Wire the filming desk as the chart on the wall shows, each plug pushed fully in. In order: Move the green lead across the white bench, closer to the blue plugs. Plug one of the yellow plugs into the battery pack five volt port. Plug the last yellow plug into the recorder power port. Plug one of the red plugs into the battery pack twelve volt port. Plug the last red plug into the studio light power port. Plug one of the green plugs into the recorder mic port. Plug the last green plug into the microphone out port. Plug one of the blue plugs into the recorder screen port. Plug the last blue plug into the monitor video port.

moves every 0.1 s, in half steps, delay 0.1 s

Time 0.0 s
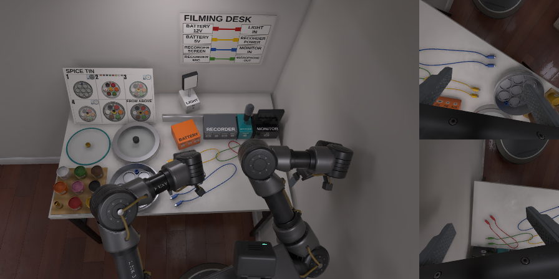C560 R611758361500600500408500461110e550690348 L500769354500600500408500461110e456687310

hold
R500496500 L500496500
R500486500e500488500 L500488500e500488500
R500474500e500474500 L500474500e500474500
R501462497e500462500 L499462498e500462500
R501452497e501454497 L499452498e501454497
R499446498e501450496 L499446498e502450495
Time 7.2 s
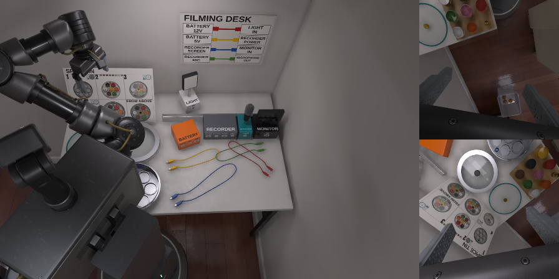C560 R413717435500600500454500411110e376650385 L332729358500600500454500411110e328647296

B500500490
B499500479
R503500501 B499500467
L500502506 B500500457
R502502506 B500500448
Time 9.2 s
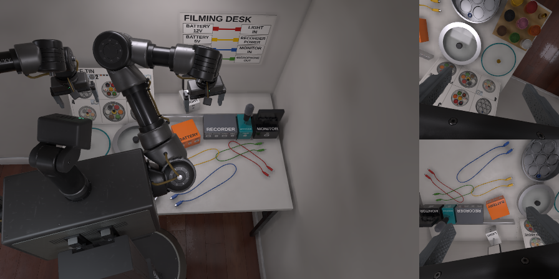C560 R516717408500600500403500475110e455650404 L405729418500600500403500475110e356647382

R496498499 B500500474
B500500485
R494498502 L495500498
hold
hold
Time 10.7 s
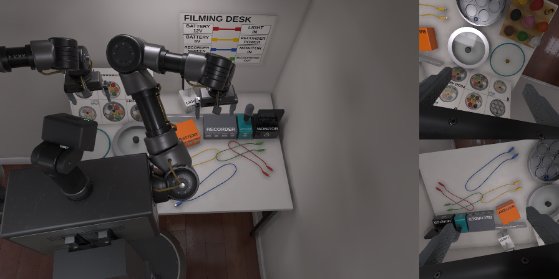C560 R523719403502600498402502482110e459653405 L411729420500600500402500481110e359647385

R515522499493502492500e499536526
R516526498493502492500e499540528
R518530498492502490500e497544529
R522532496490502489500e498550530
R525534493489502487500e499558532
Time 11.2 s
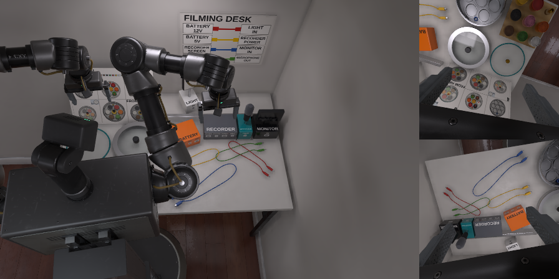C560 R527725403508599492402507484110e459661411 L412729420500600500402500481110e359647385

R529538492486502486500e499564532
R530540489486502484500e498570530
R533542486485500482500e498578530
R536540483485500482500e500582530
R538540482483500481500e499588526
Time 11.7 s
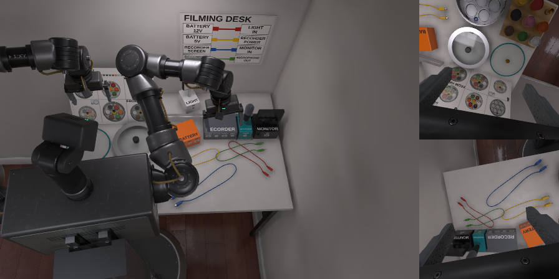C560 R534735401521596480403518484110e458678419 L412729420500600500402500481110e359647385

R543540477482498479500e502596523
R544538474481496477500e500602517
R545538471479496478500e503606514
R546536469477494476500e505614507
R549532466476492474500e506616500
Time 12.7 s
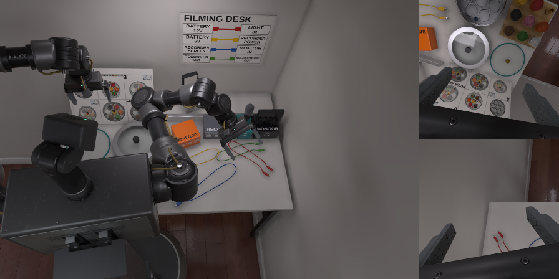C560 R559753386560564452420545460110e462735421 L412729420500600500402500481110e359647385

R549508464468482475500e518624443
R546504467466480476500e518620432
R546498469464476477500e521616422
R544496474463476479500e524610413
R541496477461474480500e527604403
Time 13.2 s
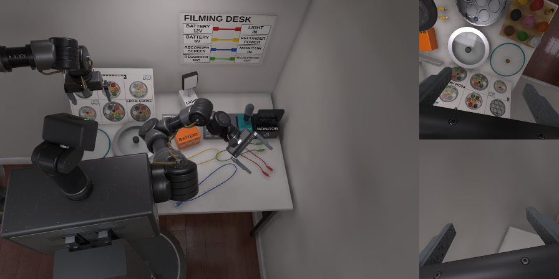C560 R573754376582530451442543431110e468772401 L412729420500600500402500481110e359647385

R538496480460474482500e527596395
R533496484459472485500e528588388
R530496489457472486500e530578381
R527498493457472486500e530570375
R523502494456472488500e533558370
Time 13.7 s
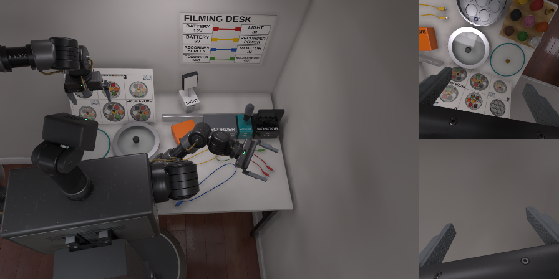C560 R582753372594501467467519407110e476794372 L412729420500600500402500481110e359647385

R520504497454470491500e533546365
R516508498453470493500e534534363
R510514499452472496500e534524363
R508518497453472498500e534512363
R506522498453474500500e534502367
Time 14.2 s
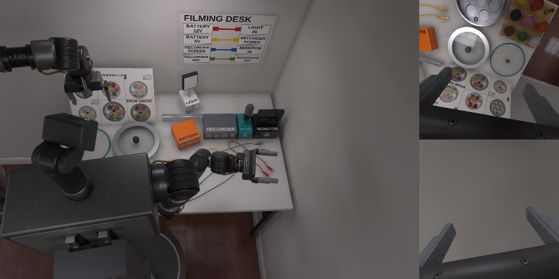C560 R586755372599487492490483402110e483802344 L412729420500600500402500481110e359647385

R504528499451474500500e534492367
R503542508451468507500
R504566522454462520500
R505588521455466535500e532480421
R507600508460476542500e524486453
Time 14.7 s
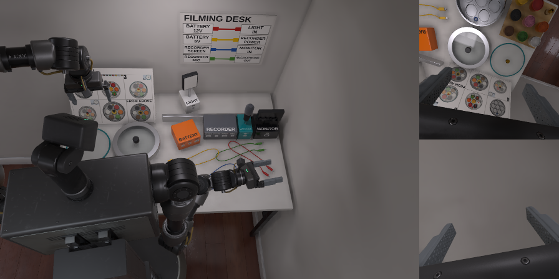C560 R587765373597496524518444419110e492799311 L412729420500600500402500481110e359647385

R506600494462484543500e524488466
R500596483464488542500e525488468
R494590472464488542500e524488471
R489582463465492540500e522490473
R487576456467494539500e523488475
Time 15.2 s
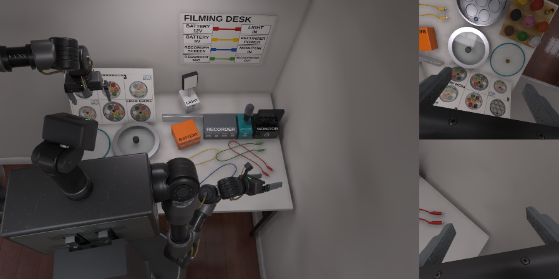C560 R588793370583545532555434449110e499795299 L412729420500600500402500481110e359647385

R482566455470496536500e521488476
R479558452471496533500e517490477
R478552450471498533500e518490479
R480544450475500532500e519490483
R481536452481504530500
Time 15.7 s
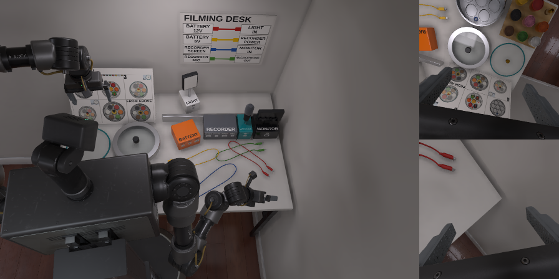C560 R583807360566573520574442466110e503793294 L412729420500600500402500481110e359647385

R484528461488508527500
R490522472494516525500e533492492
R494518483501520521500e543488491
R499512490504520518500e539492497
R499508496507518514500e531496504
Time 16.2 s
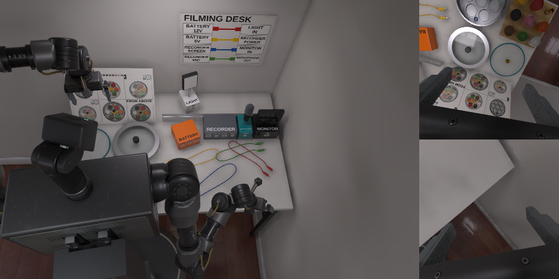C560 R579815351548587508583458463110e509791292 L412729420500600500402500481110e359647385

R497506499507516513500e527496503
R498504501505512509500
R498504501503508508500e515498501
R500502500501506504500
hold
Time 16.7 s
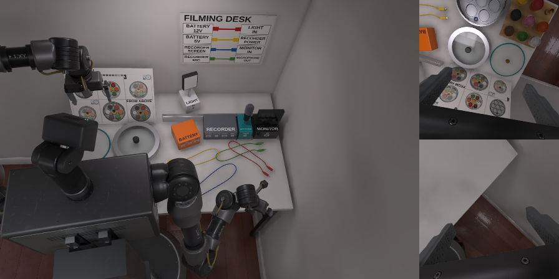C560 R579816350540591507581469451110e515790294 L412729420500600500402500481110e359647385

hold
hold
R498500501
R500498511500494500500
R503494533499482496500
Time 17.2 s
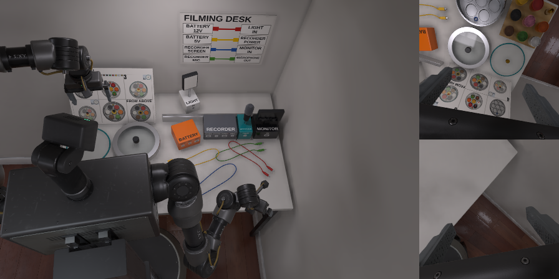C560 R579816351539592507581469451110e516790294 L412729420500600500402500481110e359647385

R506490564497466491500
R504482596492448484500e539504533
R501472629489432476500e551504543
R492460653489418470500e557506558
R481450674489406462500e558506573
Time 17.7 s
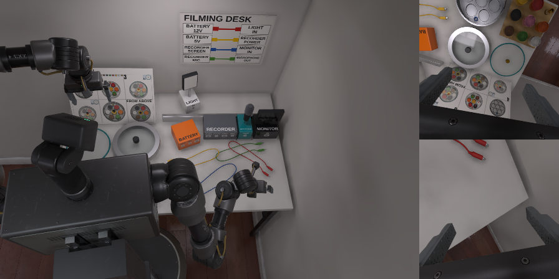C560 R580811377547586522588453497110e527791303 L412729420500600500402500481110e359647385

R464436693485396452500
R442426703484390442500
R418420701486388435500e567490599
R393416697487386428500e565482606
R371420677488386424500e564472605
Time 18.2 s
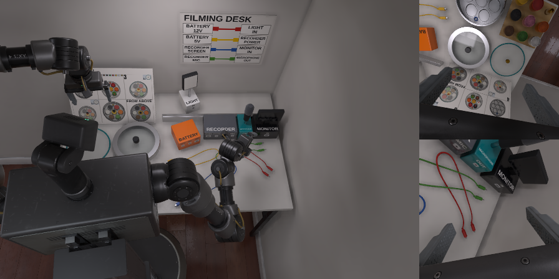C560 R564793428548565559519427565110e547787327 L412729420500600500402500481110e359647385

R353432654488388417500e563458601
R344452623487390414500e563448594
R345476589487394414500e562438584
R354500556486398412500e565426575
R377524524484404412500e566412566
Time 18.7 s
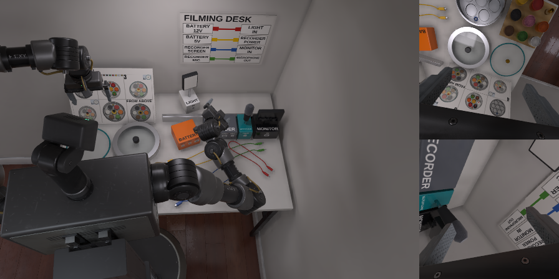C560 R528782457520548585415465539110e564773351 L412729420500600500402500481110e359647385

R406544499482408413500e566402555
R440562479480416418500e561398546
R474572462476426426500e553400536
R504576452474436433500e546402528
R528574446474446444500e537410521
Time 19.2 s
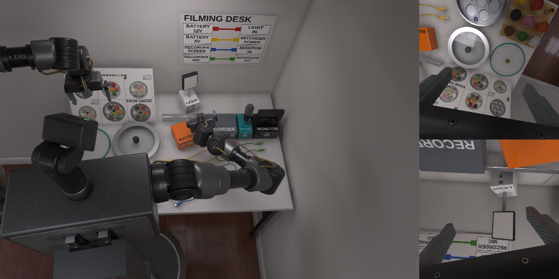C560 R515798452497559580411535471110e578749362 L412729420500600500402500481110e359647385

R544566444475458452500e532420512
R553554447475468460500e524434507
R553544452478474467500e518446502
R544532461483482476500e513458502
R533520474488488485500
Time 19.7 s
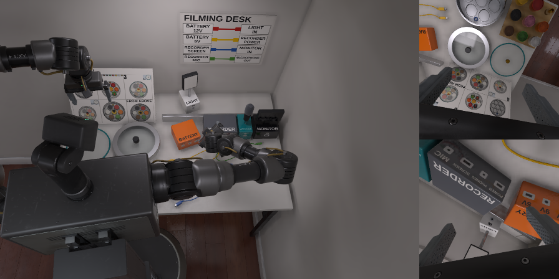C560 R527811439499575566439552440110e583733364 L412729420500600500402500482110e359647385

R518510485493494492500
hold
hold
hold
R504506492492496501500
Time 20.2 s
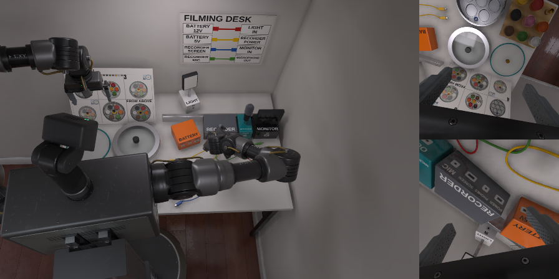C560 R530812438500577564443552437110e584731363 L412729420500600500402500481110e359647385

R507514485481490500460
R514522474470484500460
R520532466461478499460
R526542459456474496500
R527548457453470493460
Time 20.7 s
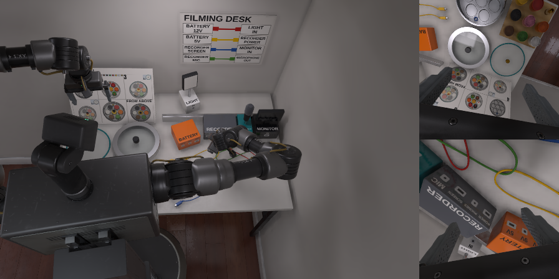C560 R534819431492591541455533417081e584729366 L412729420500600500402500481110e359647385

R527556457454468489460
R526558459459468485460
R522558465465472485466
R520550472472478487500
R514538480481482490500
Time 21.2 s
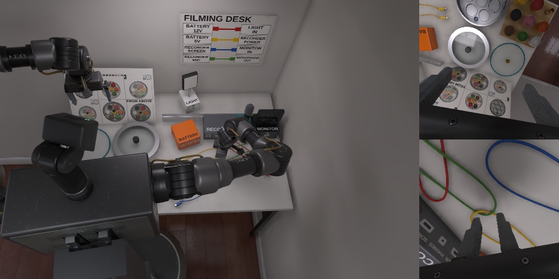C560 R540832422496600508478507403019e579737372 L412729420500600500402500481110e359647385

R510528486487486492500
R506514492
hold
hold
hold
R500508500
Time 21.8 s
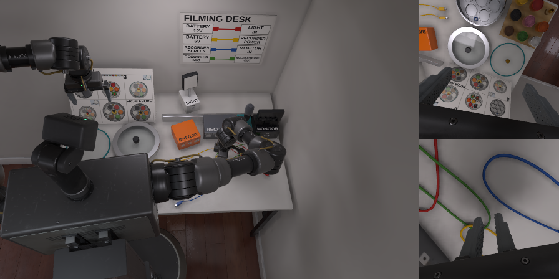C560 R542837419500600500486500401019e575742376 L412729420500600500402500481110e359647385

R501516502
R501524502
R501528502
R498524501
R497516499
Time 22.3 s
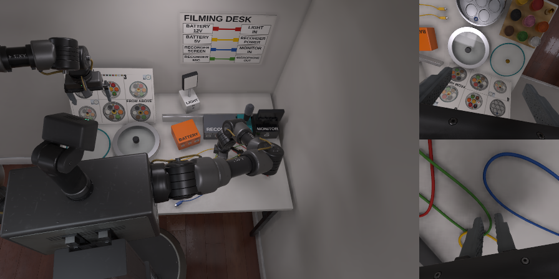C560 R542842419500600500486500401019e574745376 L412729420500600500402500481110e359647385

R500508500
R500506500
hold
hold
R500500500500500500481
hold
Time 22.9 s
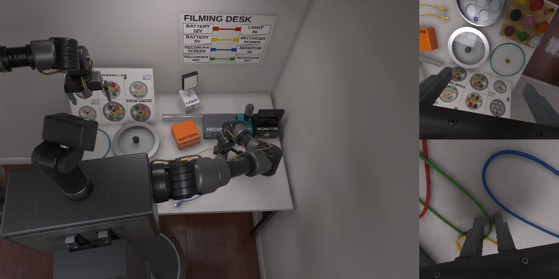C560 R542844419500600500486500401019e573746376 L412729420500600500402500481110e359647385

hold
hold
hold
hold
R492480501503500503500
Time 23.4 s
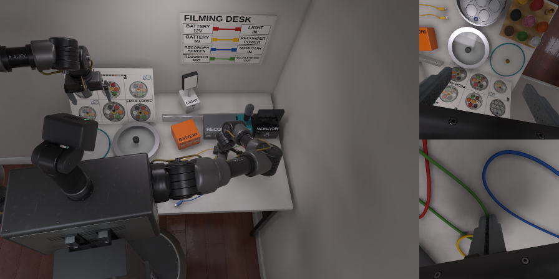C560 R542844419500600500486500401003e573746376 L412729420500600500402500481110e359647385

R482458504506498506500
R477440508507498508500
R475432509508500512500
R475422509511500513500
R477418508511500513500
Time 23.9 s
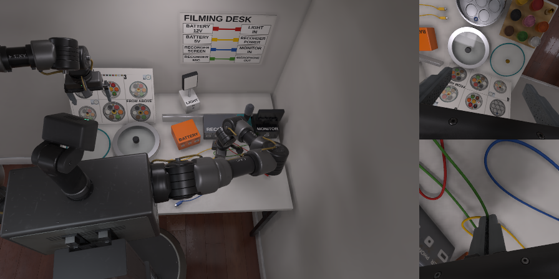C560 R537831421493600507486506401003e577740374 L412729420500600500402500481110e359647385

R481414507510500511500
R483412506508500512500
R488412502508502510500
R496410499507502508500
R499410498505506509500
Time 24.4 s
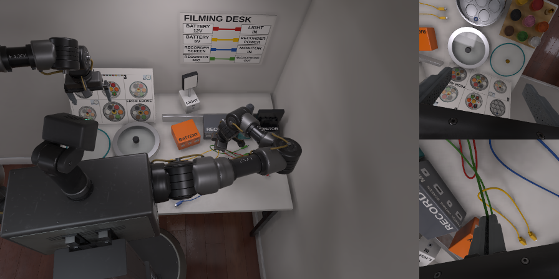C560 R533807422483597516484514402003e584723368 L412729420500600500402500481110e359647385

R500408500503510509500
R499412498503512509500
R499412498503514509500
R501408497501518510500
R501408497500520511500
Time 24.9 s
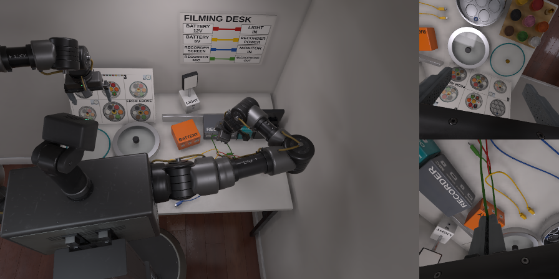C560 R533785422478595521473515405003e587710363 L412729420500600500402500481110e359647385

R503408497498524511500
R503410497498526511500
R505414496496530512500
R506426494496530512500e503474473
R506450494495526510500
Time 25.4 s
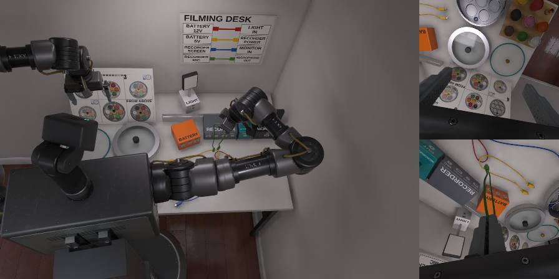C560 R534762421474593525450509414003e588699356 L412729420500600500402500481110e359647385

R507474495496520508500
R504492499498512505500
hold
R500500500
hold
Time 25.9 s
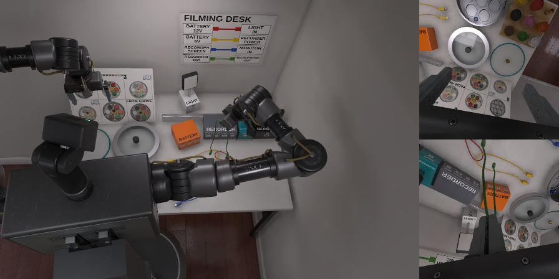C560 R535757420473593526439505421003e589696352 L412729420500600500402500481110e359647385

hold
hold
hold
hold
hold
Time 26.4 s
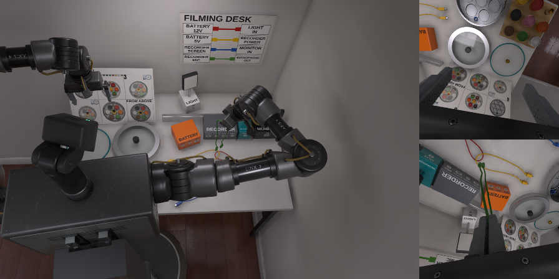C560 R535757420473593526439505421003e589696352 L412729420500600500402500481110e359647385

hold
hold
hold
hold
hold
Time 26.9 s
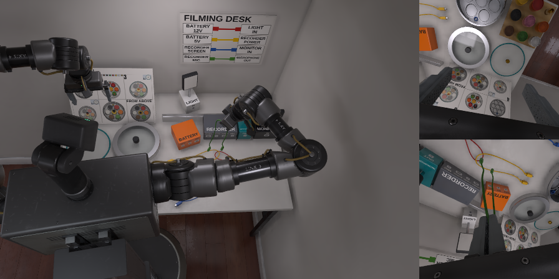C560 R535757420473593526439505421003e589696352 L412729420500600500402500481110e359647385

hold
hold
hold
hold
hold
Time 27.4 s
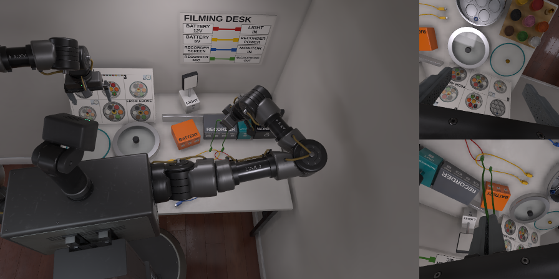C560 R535757420473593526439505421003e589696352 L412729420500600500402500481110e359647385

hold
hold
hold
hold
hold
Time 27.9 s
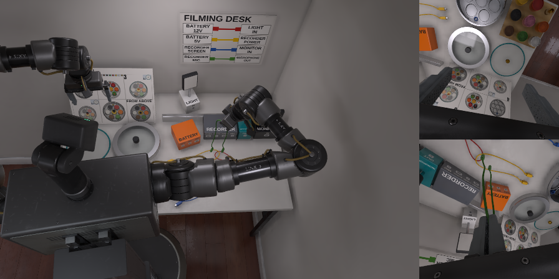C560 R535757420473593526439505421003e589696352 L412729420500600500402500481110e359647385

hold
hold
hold
hold
hold
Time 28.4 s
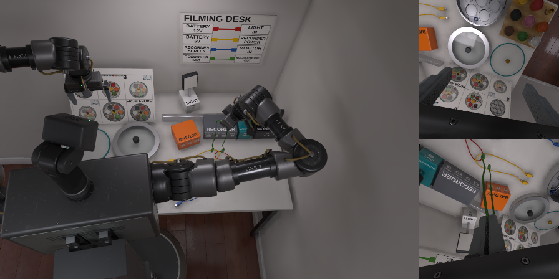C560 R535757420473593526439505421003e589696352 L412729420500600500402500481110e359647385

hold
hold
hold
R514500493499504496500
R534500482495510493500
R555500470495518491500
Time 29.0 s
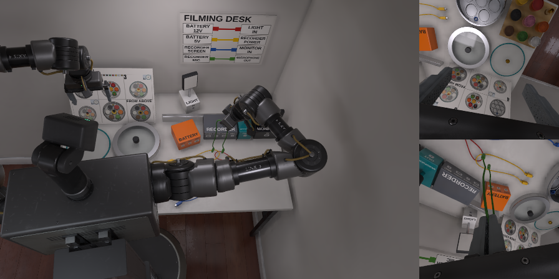C560 R537757419475593526438505422003e589693350 L412729420500600500402500481110e359647385

R571500462494522489500
R582502456493526487500
R587502452493528487500
R588504454494528489500
R587502457493526492500
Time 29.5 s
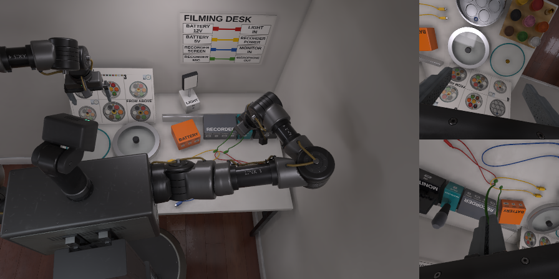C560 R555758410488596525425508434003e587683338 L412729420500600500402500481110e359647385

R586502455494526494500
R585502453492528496500
R583502454493532498500
R583500454492534501500
R581500454492532501500
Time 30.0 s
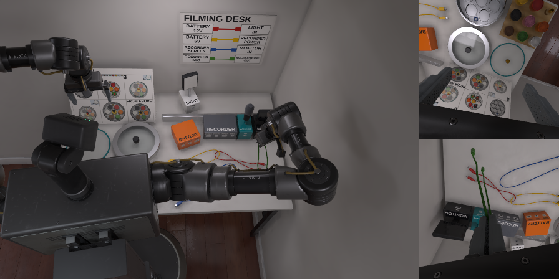C560 R579758397498598520410507458003e584675323 L412729420500600500402500481110e359647385

R575500459492528501500
R564502465494522500500
R551502471495516498500
R538500476495510498500
R526498484
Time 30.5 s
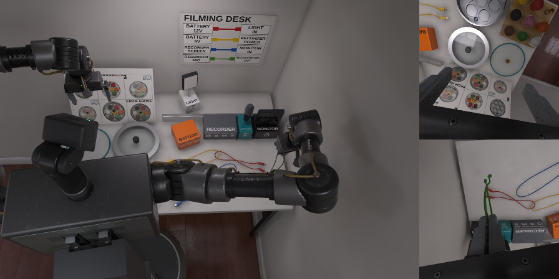C560 R596759388501599514403505477002e582672320 L412729420500600500402500481110e359647385

R514498491498502501500
R505500496
hold
hold
hold
